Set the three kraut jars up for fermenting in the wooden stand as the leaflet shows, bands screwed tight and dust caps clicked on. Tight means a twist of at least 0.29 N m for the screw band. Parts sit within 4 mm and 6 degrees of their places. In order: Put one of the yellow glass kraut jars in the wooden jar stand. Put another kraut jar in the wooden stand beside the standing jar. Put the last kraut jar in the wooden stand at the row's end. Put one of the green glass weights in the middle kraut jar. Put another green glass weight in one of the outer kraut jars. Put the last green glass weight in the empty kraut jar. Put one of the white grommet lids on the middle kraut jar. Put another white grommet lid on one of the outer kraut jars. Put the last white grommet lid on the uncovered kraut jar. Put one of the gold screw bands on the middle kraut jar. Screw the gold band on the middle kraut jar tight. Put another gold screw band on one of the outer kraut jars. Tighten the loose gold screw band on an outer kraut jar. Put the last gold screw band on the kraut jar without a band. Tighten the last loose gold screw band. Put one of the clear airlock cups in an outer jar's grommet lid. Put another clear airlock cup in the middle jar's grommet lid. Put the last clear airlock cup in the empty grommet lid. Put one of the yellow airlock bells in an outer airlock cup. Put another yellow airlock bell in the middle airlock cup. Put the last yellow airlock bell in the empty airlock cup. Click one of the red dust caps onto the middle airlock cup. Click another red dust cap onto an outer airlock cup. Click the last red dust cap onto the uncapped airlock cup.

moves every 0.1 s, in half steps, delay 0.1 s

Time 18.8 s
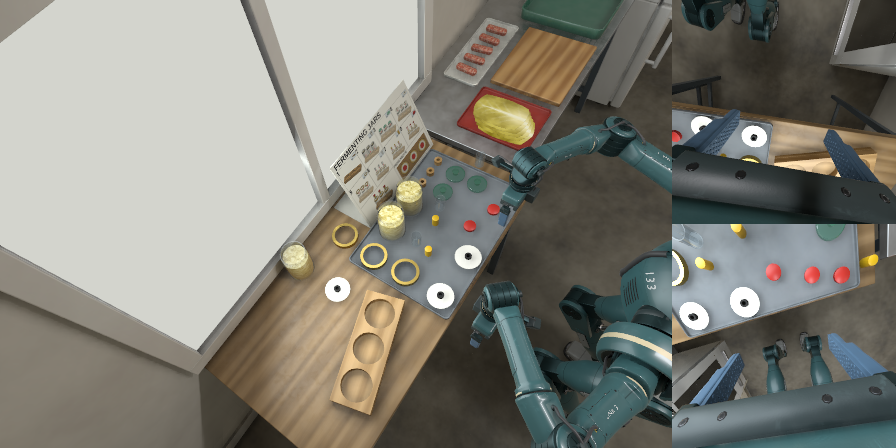C560 R577794410500600500565500576110e640763440 L546797330501600500435500424110e559737254

hold
R500494500 L500494500
R500480500e500482500 L500480500e500482500
R500464500e500464500 L500464500e500464500
R500452500e500452500 L500452500e500454500
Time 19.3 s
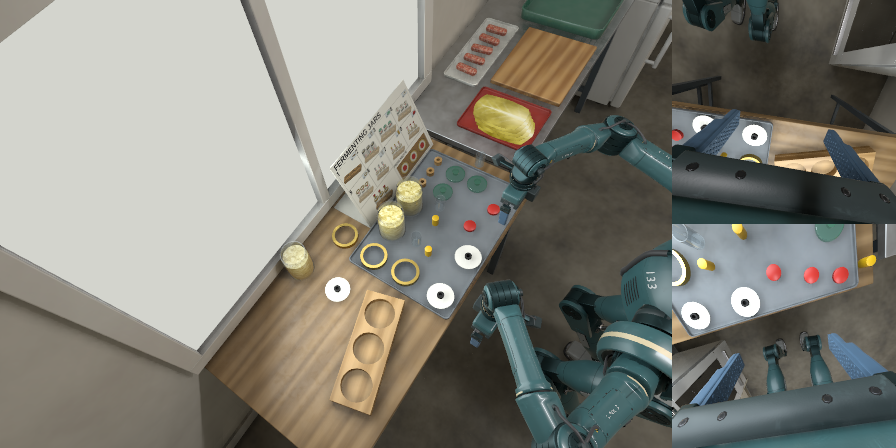C560 R577791410500600500565500576110e640761440 L546794330501600500435500424110e559736254

R500448500e499450498 L500448500e503454500
R500454500e499456498 L500452500e503458500
R500464500e500464500 L500462500e500462500
R500470500e501468502 L500472500e497464500
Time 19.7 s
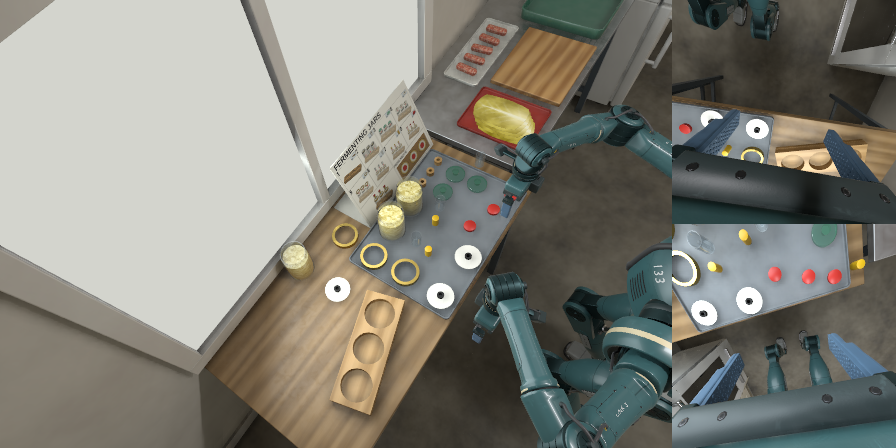C560 R577781410500600500565500576110e640751440 L546783330501600500435500424110e559726254

R500482500e501476502 L500482500e497472500
L500494500
hold
hold
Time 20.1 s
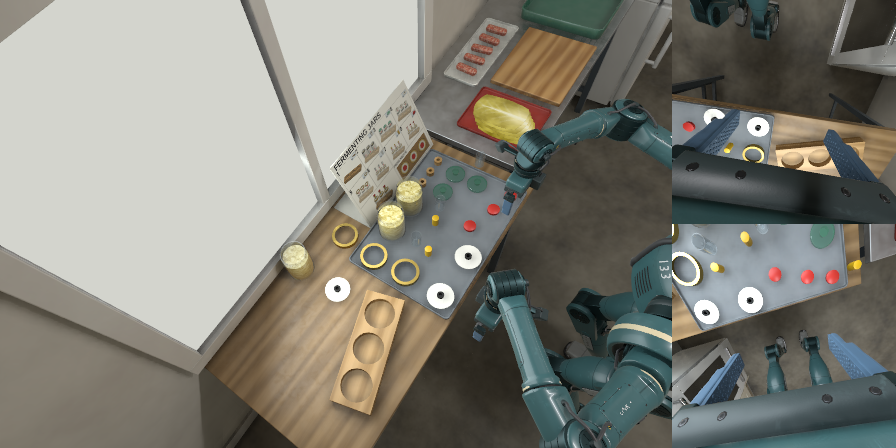C560 R577779410500600500565500576110e640746440 L546780330501600500435500424110e559720254

hold
hold
B502502497
B506506489
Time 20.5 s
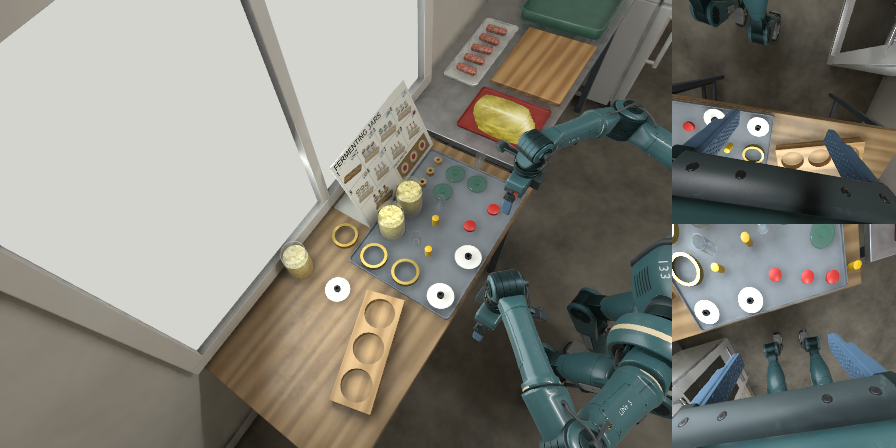C560 R577778410500600500565500576110e640746440 L546780330501600500435500424110e559721254

B512512478
B518517467
B523522458
B528526449
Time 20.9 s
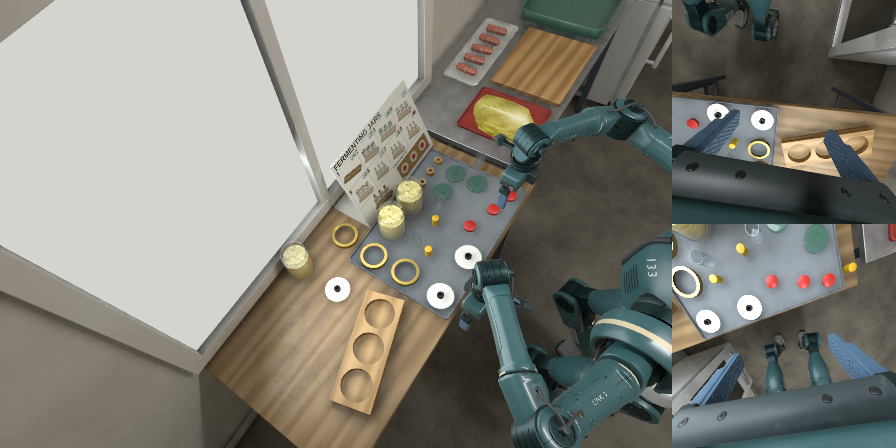C560 R575778415499600500570500571110e641746441 L538780338501600500430500429110e548721260

B532530443
B535532437
B537534434
B539535431
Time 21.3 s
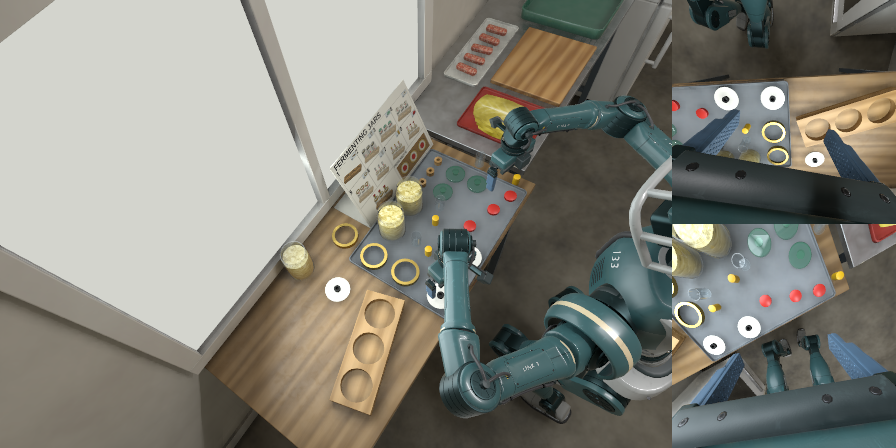C560 R573778429500600500581500558110e641746443 L523780359501600499418500442110e521721279

B539535432
B538534433
B536532436
B533530441
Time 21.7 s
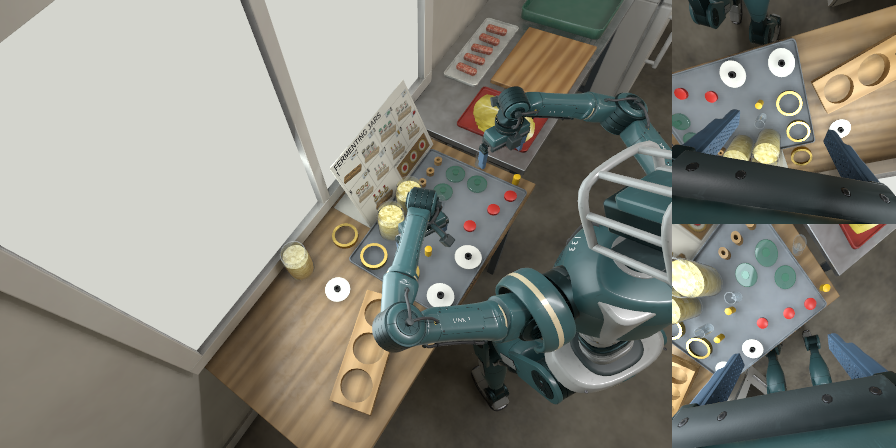C560 R572778445500600500591500541110e642746445 L509780387501600499409500459110e492721309

B528527448
B524523456
R501498498 B519518465
B514513475
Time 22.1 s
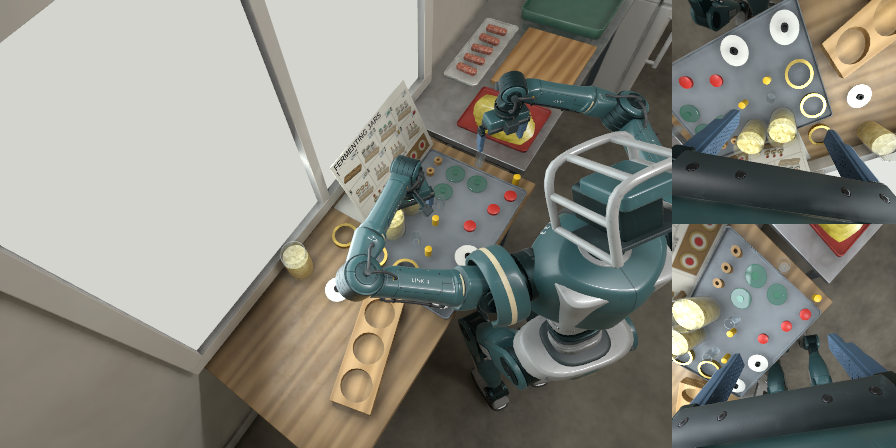C560 R574778457500600500596500527110e644746446 L503780408501600499404500473110e473721336

B508508485
hold
hold
hold
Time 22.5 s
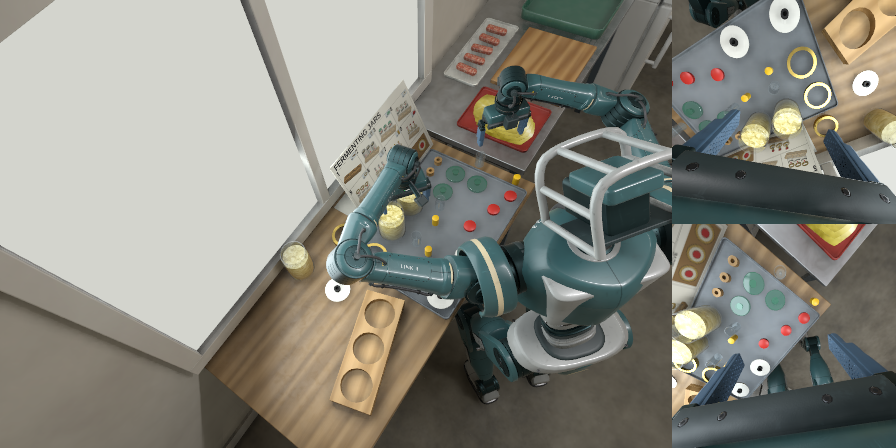C560 R575778460500600500597500523110e644746447 L503780414500600499403500477110e468721345

hold
hold
L482506505500496500500
L461512508500490500500
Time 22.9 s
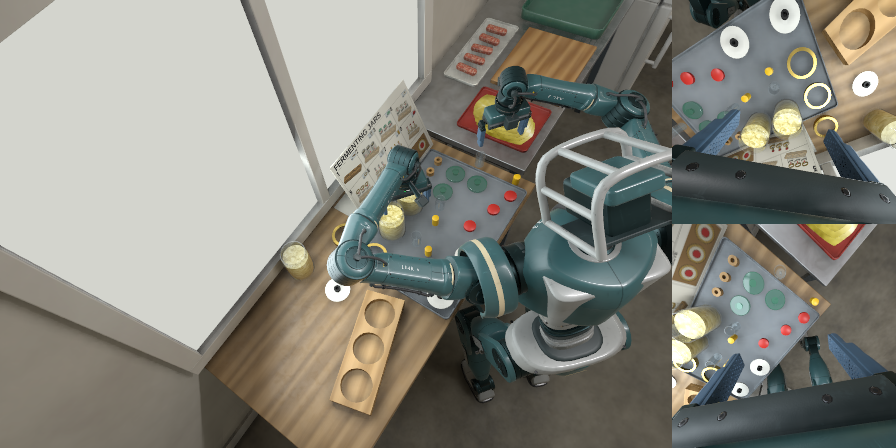C560 R575778460500600500597500523110e644746447 L502780414500600499403500477110e469721345

L433520512500480500500
L413526514500470500500
L401530512500464500500
L398532509500462500500
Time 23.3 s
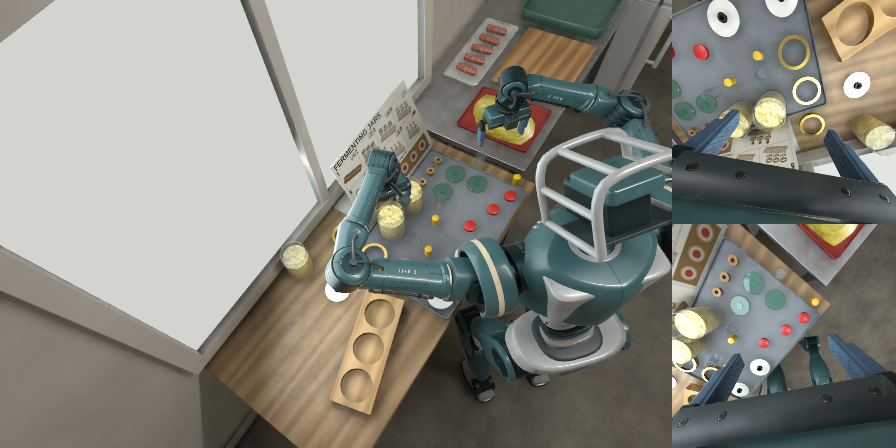C560 R575778460500600500597500523110e644746447 L487785417501600499408501461110e466725343

L396534504499462502500
L392534501499462502500
L394532497500462500500
L395532493502462501500
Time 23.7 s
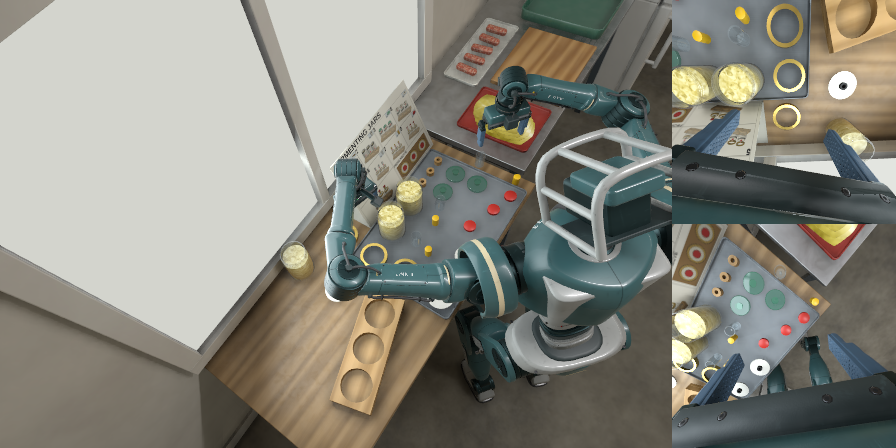C560 R575778460500600500597500523110e644746447 L464792418501600499422500437110e464731341

L396534489501462503500
L397534486499460502500
L399534482499460502500
L400536478499462502500e496516513
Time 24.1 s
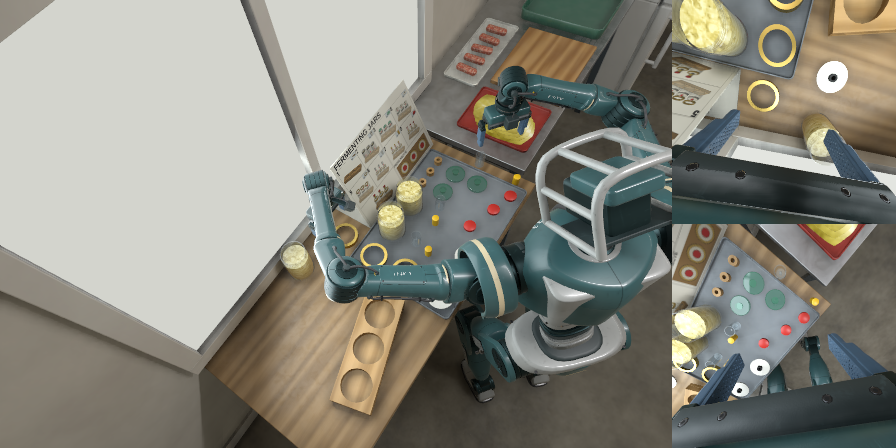C560 R575778460500600500597500523110e644746447 L442799415502600499443500418110e463735341

L399538474499464502500
L400540470500464500500
L409540468502466501500
L419540470501468503500
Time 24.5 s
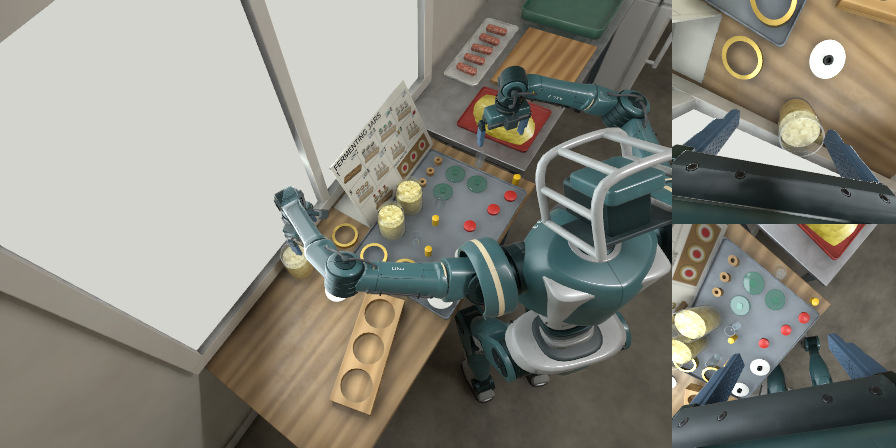C560 R575778460500600500597500523110e644746447 L421807409502600499467500405110e463738345

L438538476501478503500
L459532484499488502500
L478524491499494502500
L491516495
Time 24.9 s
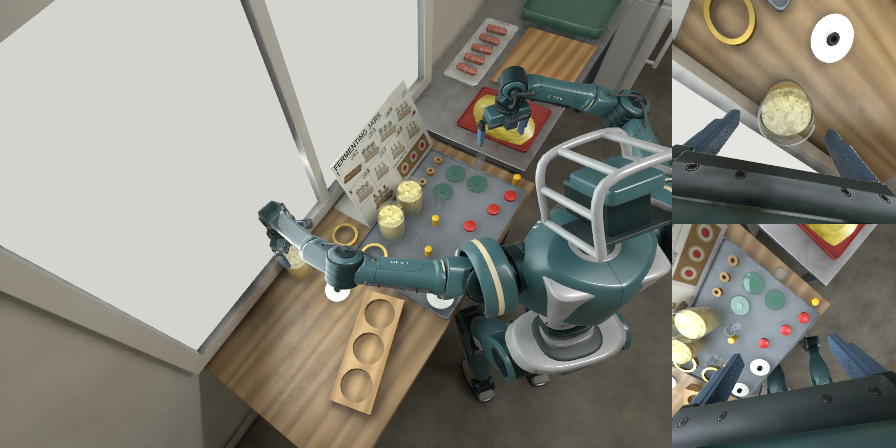C560 R575778460500600500597500523110e644746447 L409815404501600500481500402110e462741351

hold
hold
hold
L500514500
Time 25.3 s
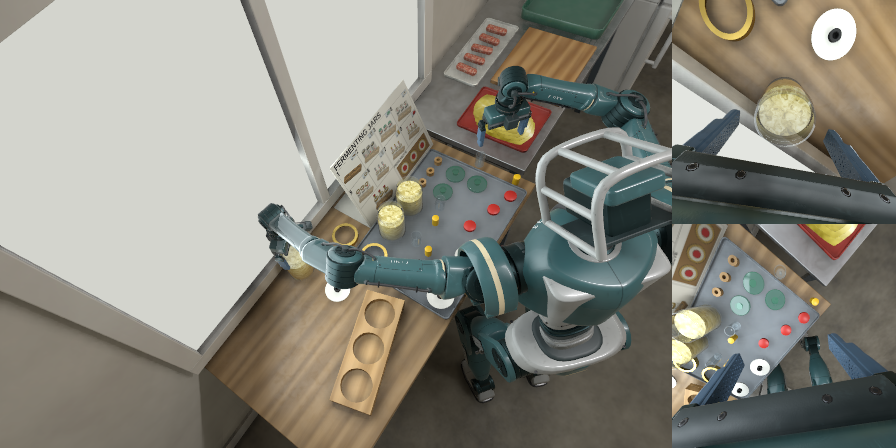C560 R575778460500600500597500523110e644746447 L408816403501600500482500402110e462742352

L500528500
L501540498
L501546498
L503548499
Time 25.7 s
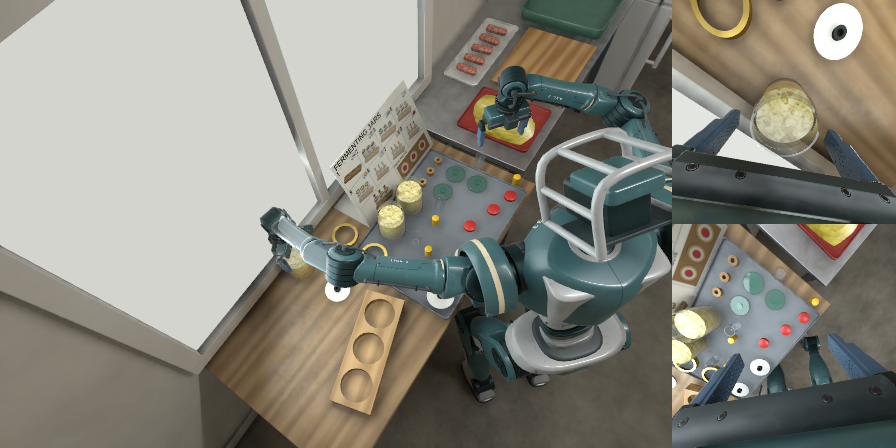C560 R575778460500600500597500523110e644746447 L408823403501600500482500402110e462743353

L499542502
L499532502e503504522
L500522500500500500472e505498518
L500512500e505496512
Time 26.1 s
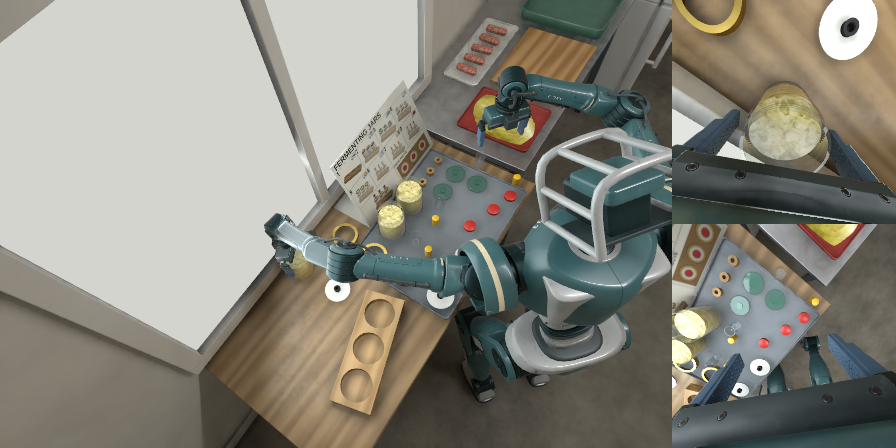C560 R575778460500600500597500523110e644746447 L408831403501600500482500402108e462746357

L500506500e500502506
Le502498501
hold
hold
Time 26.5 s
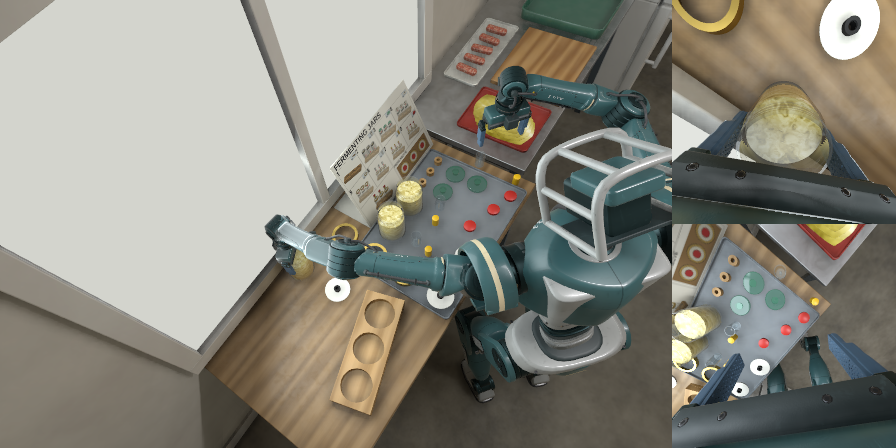C560 R575778460500600500597500523110e644746447 L408832403501600500482500402092e463746359

hold
L499484502
L499464502
L499442502502500501500
L502428501
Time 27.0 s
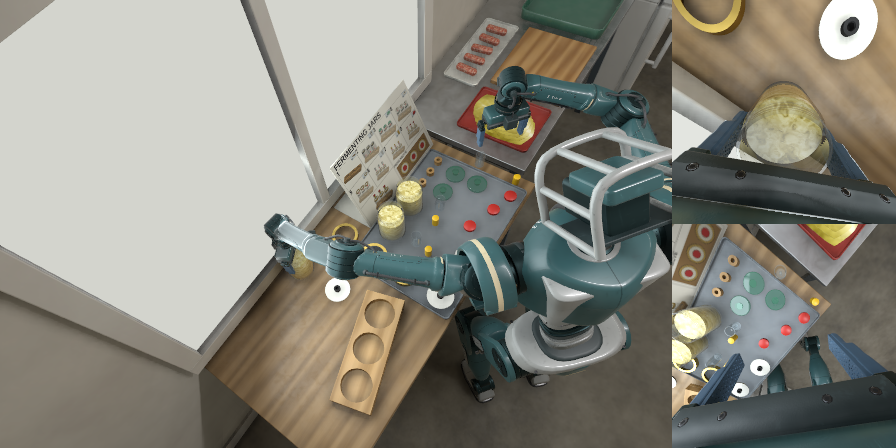C560 R575778460500600500597500523110e644746447 L408830403501600499482500402091e463744358

L502440501
L500460500
L498480499
L500488500
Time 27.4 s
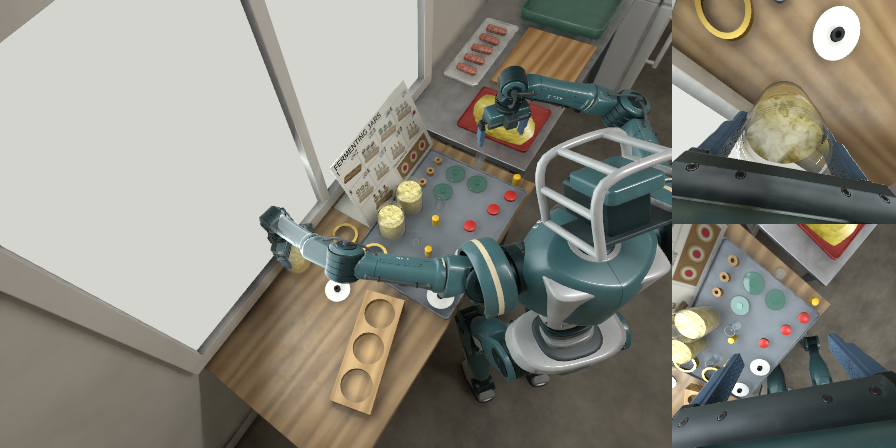C560 R575778460500600500597500523110e644746447 L408819403501600500482500402091e463740354

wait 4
L502494501
hold
L502492501
hold
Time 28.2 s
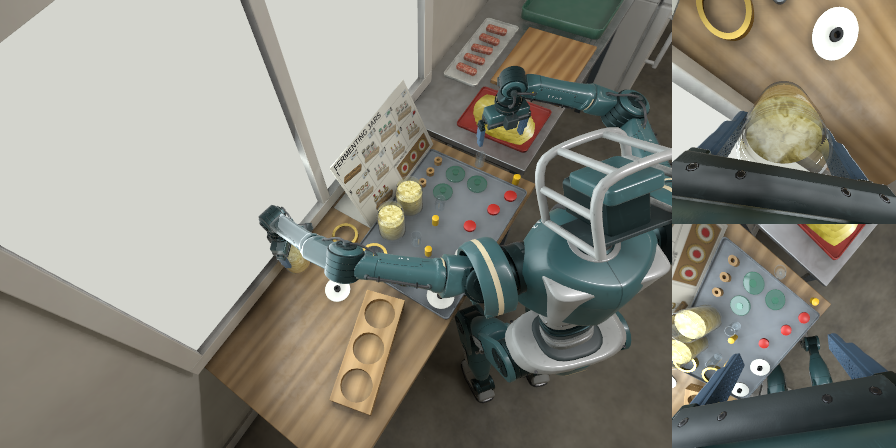C560 R575778460500600500597500523110e644746447 L408818403501600500482500402091e463739354

hold
hold
B500498502
B500495506
B501489513
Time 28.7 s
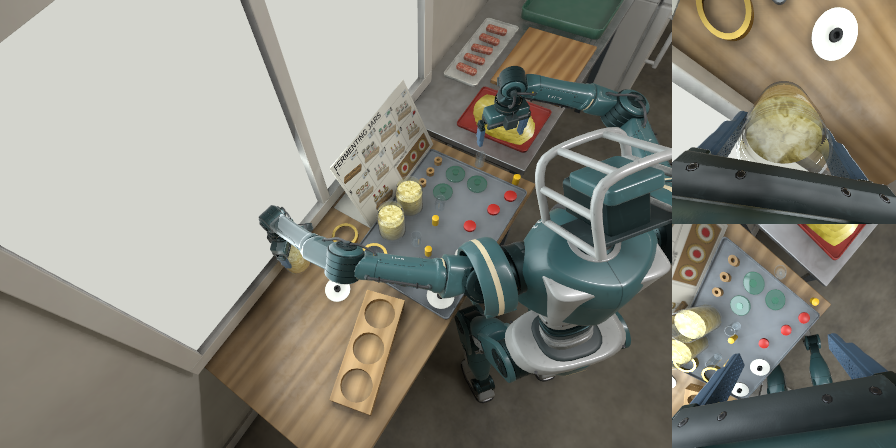C560 R575778460500600500597500524110e644746447 L408818403501600500482500402091e463739354

B503483520
B504478527
B504474533
B505470538
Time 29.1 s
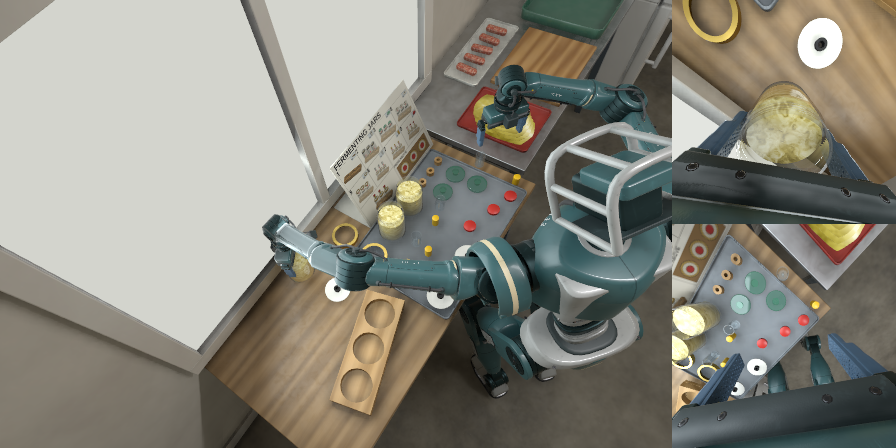C560 R574778461500600500595500530110e644746452 L412818394501600500488500401091e469739349

B506466541
B506464544
B506463545
B506463546
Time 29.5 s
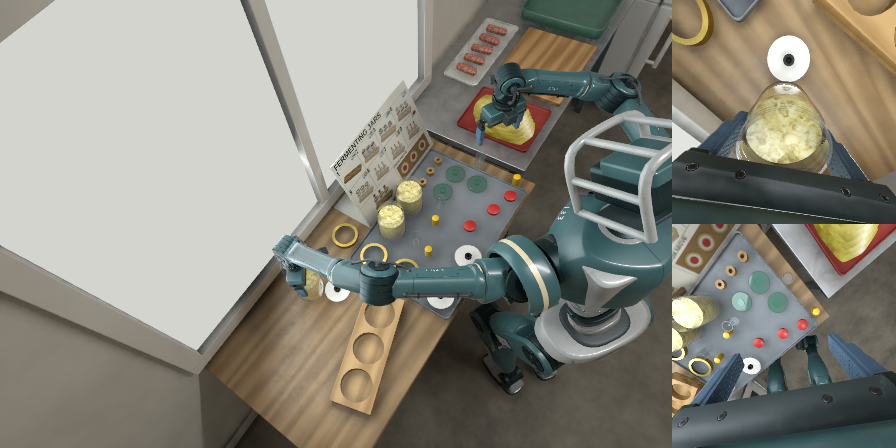C560 R574778463500600500591500541110e644746462 L421818376501600500501500400091e482739339

B507464545
B506466543
B506468539
B505471535
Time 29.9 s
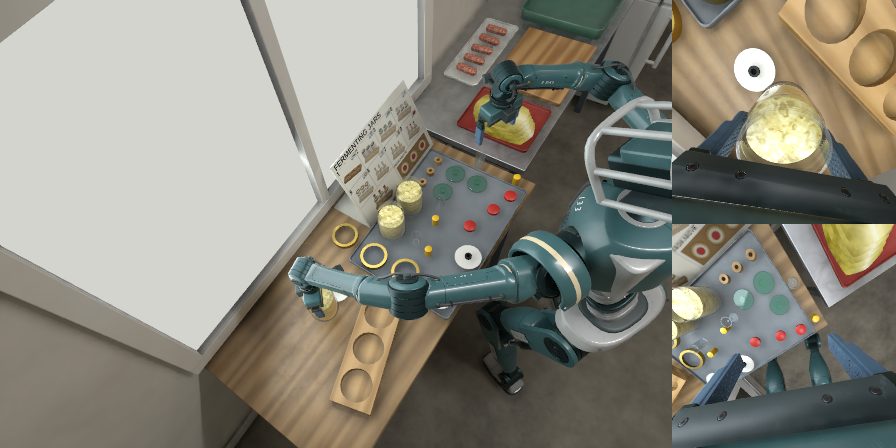C560 R572778466500600500585500553110e642746474 L432818360501600500514500401091e498739331

B504476530
B503481525
B502486518
B501491511
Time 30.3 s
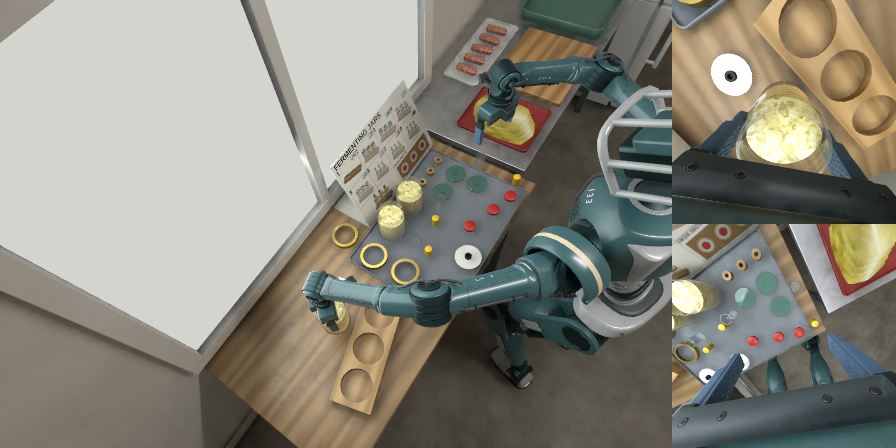C560 R571778467500600500580500560110e640746482 L440818350501600501522500402091e509739326

hold
hold
hold
hold
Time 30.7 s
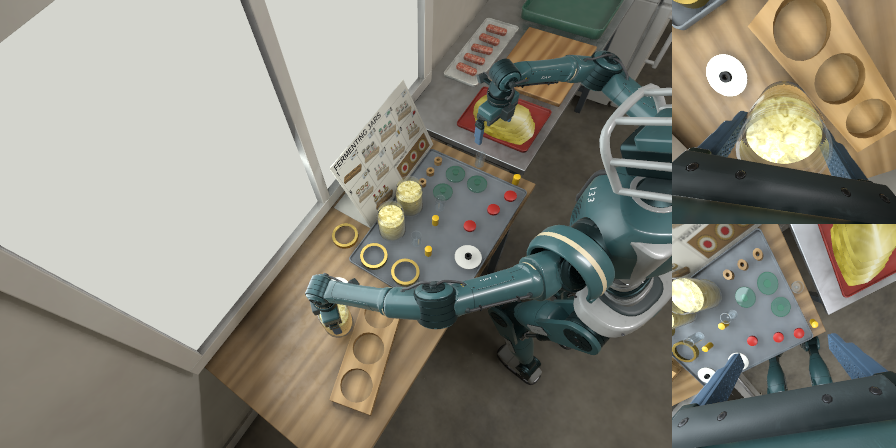C560 R571778467500600500579500561110e640746484 L442818348501600501523500403091e512739325

hold
L506492487500496500500
L508492470500492500500
L514490445500482500500
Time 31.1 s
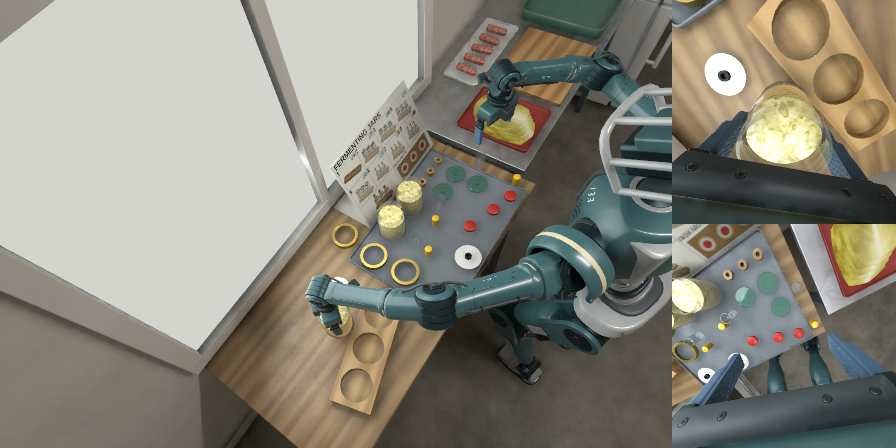C560 R571778467500600500579500561110e640746484 L442818346501600500525500403091e512739324

L519486431500472500500
L523488424500466500500e528508433
L523490424500466500500e527492449
L523490421500466500500e526478462
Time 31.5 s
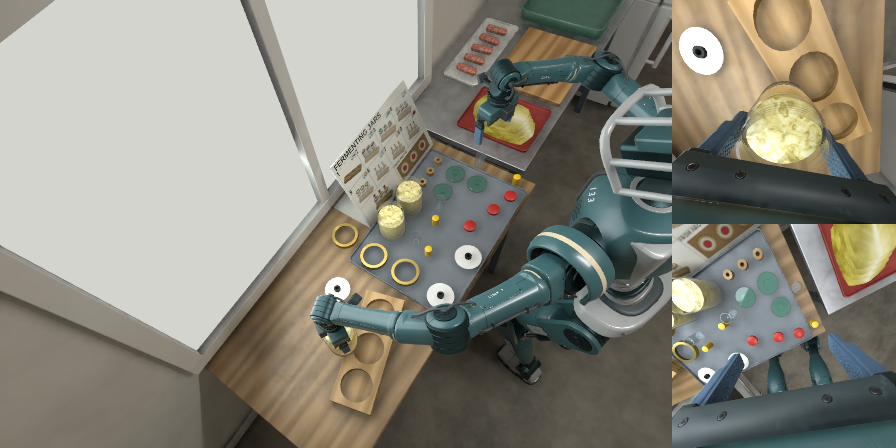C560 R571778467500600500579500561110e640746484 L446817331500600500544500410091e516740312

L522486415500464500500e525470469
L524488414500462500500e526468475
L522492415499462501500e520470480
L520496427499470501500e515480484
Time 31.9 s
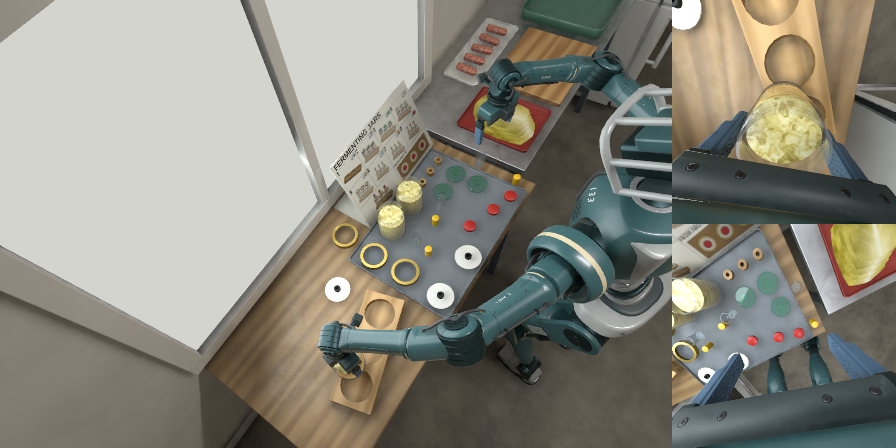C560 R571778467500600500579500561110e640746484 L450816313500600501566501425091e522735305

L516500447500478500500e509490490
L510504468500488500500e503496497
L505504483
L502500491
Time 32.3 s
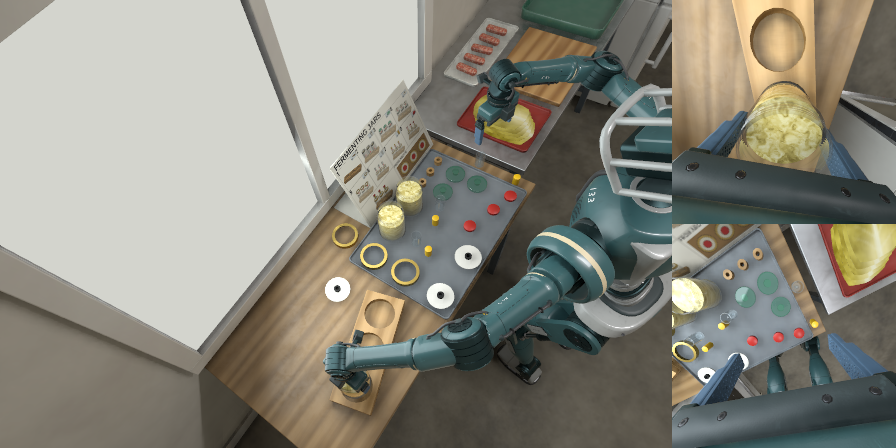C560 R571778467500600500579500561110e640746484 L453818303500600501576501435091e524733302

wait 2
L501494501
hold
L501496501
L501500501
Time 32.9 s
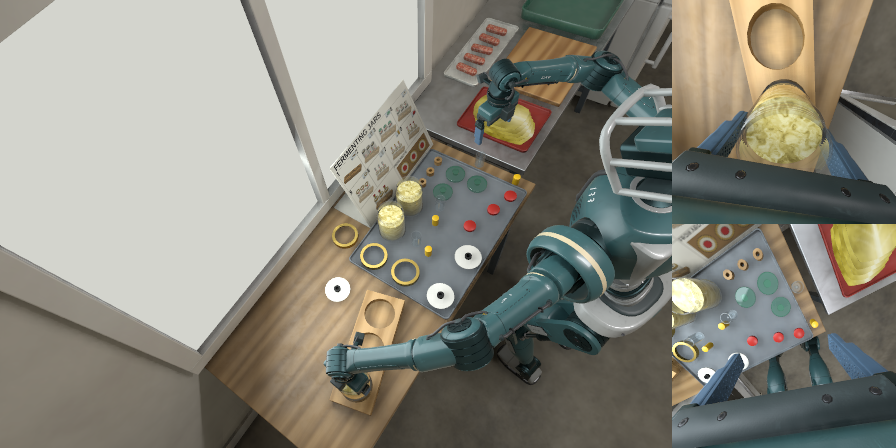C560 R571778467500600500579500561110e640746484 L453819302500600501576501435091e524733302

L500504500
L500506500
L500506500
L501504501
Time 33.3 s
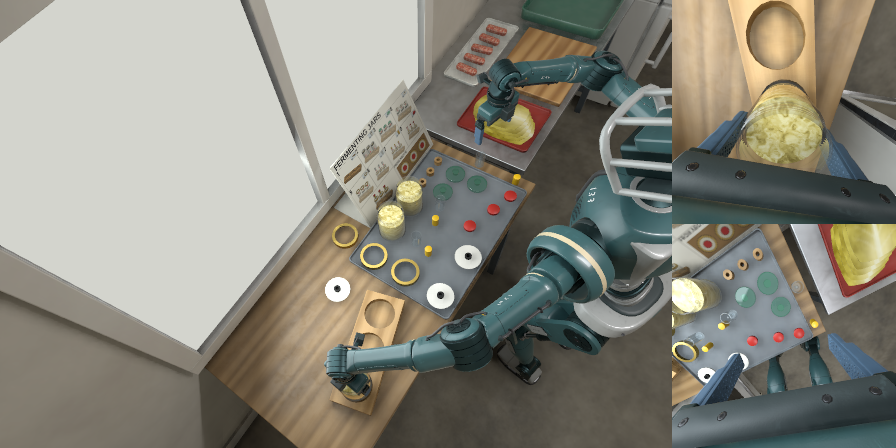C560 R571778467500600500579500561110e640746484 L453821302500600501576501435091e524735302

L503502500
L501502501
L501504501
L500504500
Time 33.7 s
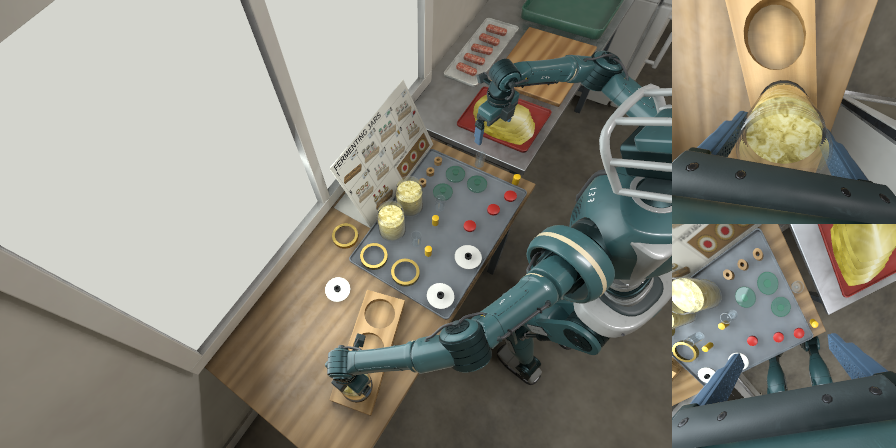C560 R571778467500600500579500561110e640746484 L453823302500600501576501435091e524736302

L501504499
L500504500
L501506501
L501504501
